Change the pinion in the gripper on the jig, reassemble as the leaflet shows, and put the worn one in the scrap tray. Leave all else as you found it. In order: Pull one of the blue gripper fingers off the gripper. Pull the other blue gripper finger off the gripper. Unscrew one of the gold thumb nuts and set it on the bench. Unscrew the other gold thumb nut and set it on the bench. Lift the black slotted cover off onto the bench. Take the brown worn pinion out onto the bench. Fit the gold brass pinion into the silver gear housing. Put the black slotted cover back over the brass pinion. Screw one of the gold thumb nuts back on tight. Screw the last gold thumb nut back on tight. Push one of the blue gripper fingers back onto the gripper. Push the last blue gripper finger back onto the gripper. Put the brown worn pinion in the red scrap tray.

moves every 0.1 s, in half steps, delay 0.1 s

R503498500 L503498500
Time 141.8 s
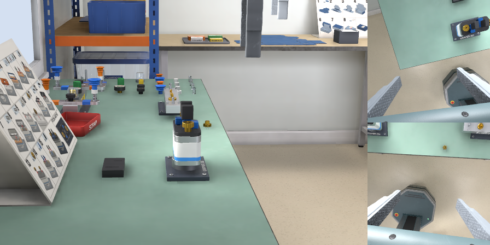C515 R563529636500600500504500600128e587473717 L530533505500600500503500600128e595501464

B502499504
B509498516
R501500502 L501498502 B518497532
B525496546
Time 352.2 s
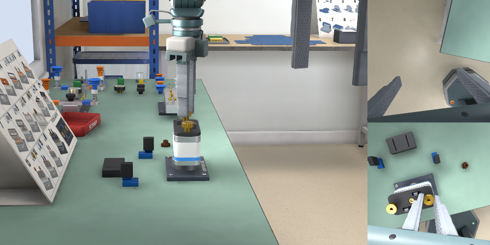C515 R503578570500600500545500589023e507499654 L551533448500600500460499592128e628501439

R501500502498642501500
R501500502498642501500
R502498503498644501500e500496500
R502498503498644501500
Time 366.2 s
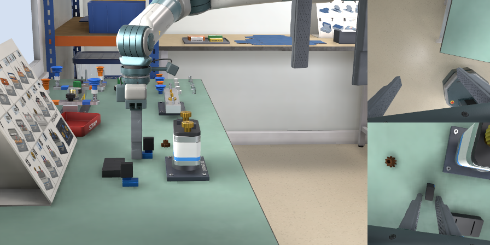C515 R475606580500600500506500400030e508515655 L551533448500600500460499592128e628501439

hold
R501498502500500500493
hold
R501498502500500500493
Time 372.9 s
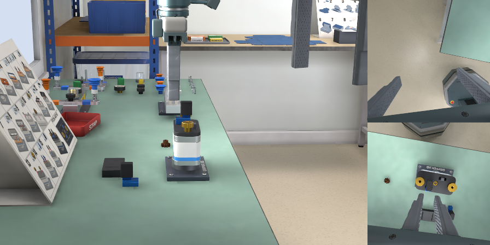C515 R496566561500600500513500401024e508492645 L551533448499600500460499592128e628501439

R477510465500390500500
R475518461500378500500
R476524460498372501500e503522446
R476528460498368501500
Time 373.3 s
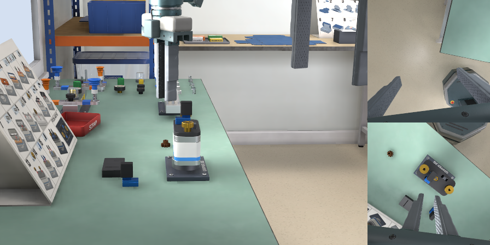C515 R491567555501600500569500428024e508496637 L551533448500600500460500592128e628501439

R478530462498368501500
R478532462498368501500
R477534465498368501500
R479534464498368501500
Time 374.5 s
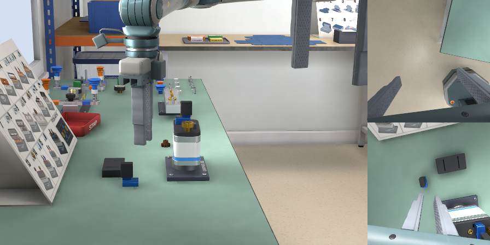C515 R480587537501600500513500599024e514510615 L551533448500600500460500592128e628501439

R497528495
hold
R501502502500496500500
hold
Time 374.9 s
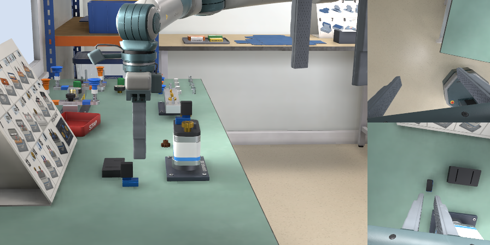C515 R479591535500600500495500600024e514512613 L551533448500600500460499592128e628501439

hold
hold
R500514503500498500507
R500530503
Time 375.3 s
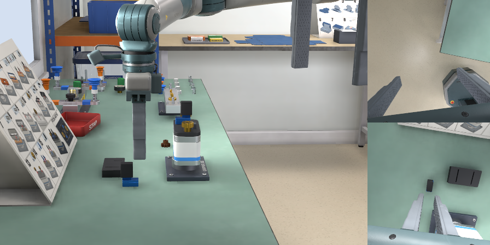C515 R479591535500600500495500600024e514512613 L551533448499600500460499592128e628501439

R502548503
R502556503
R502554503
R500544503
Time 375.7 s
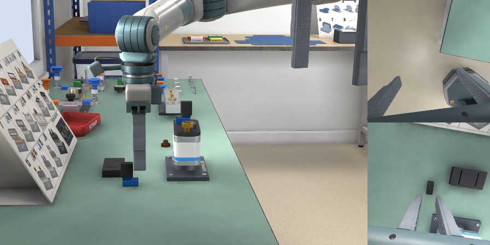C515 R479599535500600500494500600031e516517611 L551533448500600500460499592128e628501439

R501534502
R501526502
R502516503
hold
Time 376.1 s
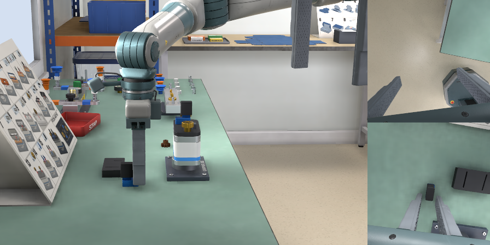C515 R479606535500600500494500600031e516521610 L551533448500600500460499592128e628501439

hold
hold
hold
R501498502498500501493
hold
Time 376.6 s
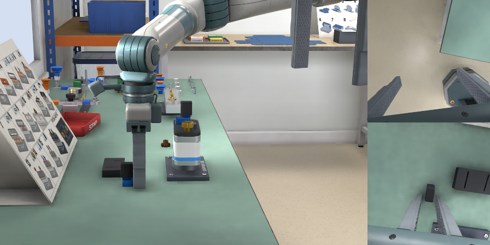C515 R479606535500600500494500600031e516521611 L551533448500600500460499592128e628501439

R502498503500500500493
hold
R502496503500500500493
hold
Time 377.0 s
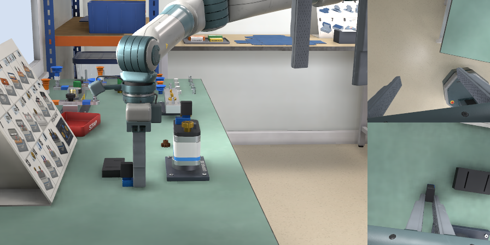C515 R479606535500600500494500600016e516521611 L551533448500600500460499592128e628501439

R501496502500500500493
hold
R501488502
R501472504
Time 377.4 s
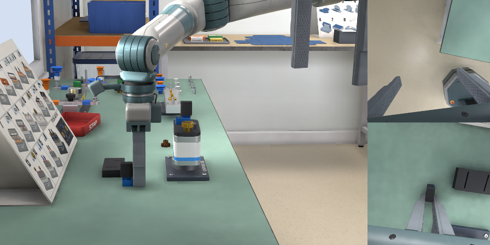C515 R479606535500600500494500600016e516521610 L551533448500600500460499592128e628501439

R505448506
R511422512
R524398517
R541382527500502500500
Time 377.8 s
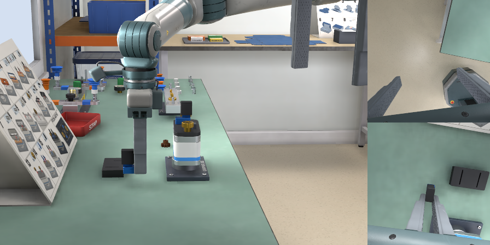C515 R480597536500600500494500600016e515517613 L551533448500600500460499592128e628501439

R560376538
R575380552
R589392562500504497500e481432580
R599408569
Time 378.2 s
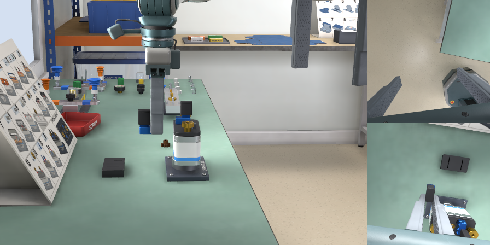C515 R492575543499600499495501600016e510502627 L551533448500600500460499592128e628501439

R598434568
R592462562
R572490549
R549518534
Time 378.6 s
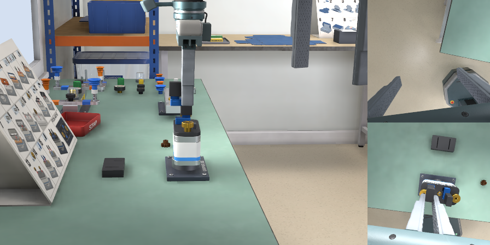C515 R505567552499600499496501600016e508496637 L551533448499600500460499592128e628501439

R528534519
R515544511
R506542505500502500500
R503536505
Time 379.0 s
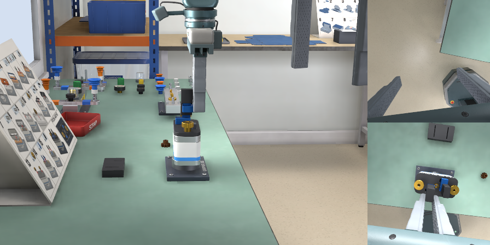C515 R510573556500600500496500600016e508499640 L551533448500600500460499592128e628501439

R501524504
hold
hold
R501500502
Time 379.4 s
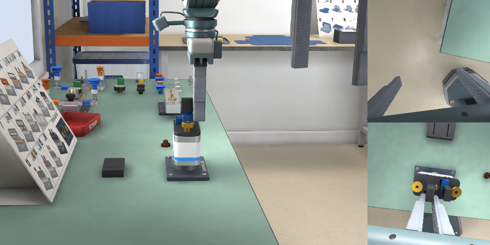C515 R510577556500600500497500600016e508502641 L551533448500600500460499592128e628501439

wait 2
R501500502
R501502502
R501504502
R501506502
